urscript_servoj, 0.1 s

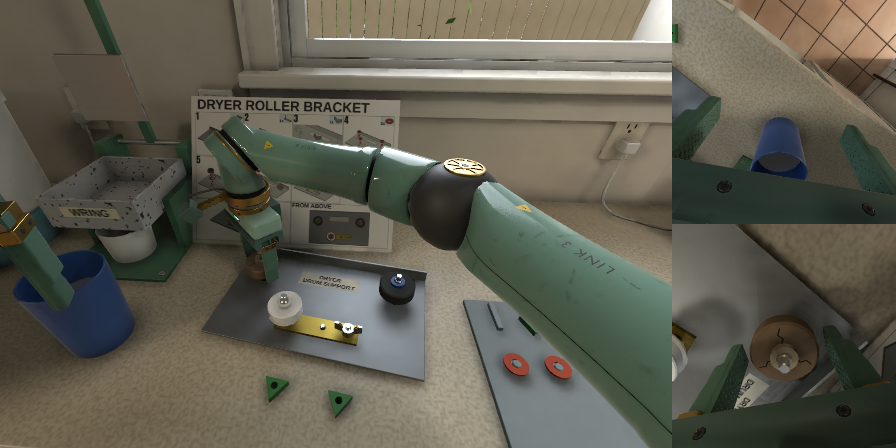R joints 99 3 -88 53 -128 111 -96, 603 -26 947, 0 0 -100, 94 35 0, 70. L joints 132 47 -94 113 160 -123 110, 417 202 1125, 0 0 -100, 0 100 0, 110. Torso joints 276. Base. Head -18 36. Camera 175 -27 1326, 77 -25 -59, -31 -95 0
servoj([1.7333, 0.0514, -1.5377, 0.9279, -2.2296, 1.9360, -1.6836]) # right
rq_move(93) # right
servoj([2.2978, 0.8254, -1.6419, 1.9707, 2.7927, -2.1480, 1.9169]) # left
rq_move(0) # left
set_torso([0.276])
set_base([0.000, 0.000, 0.0000])
set_head([-0.3154, 0.6295])

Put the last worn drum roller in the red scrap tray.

servoj([1.7334, 0.0478, -1.5388, 0.9201, -2.2284, 1.9356, -1.6876]) # right
rq_move(180) # right
set_base([0.000, 0.000, -0.0001])
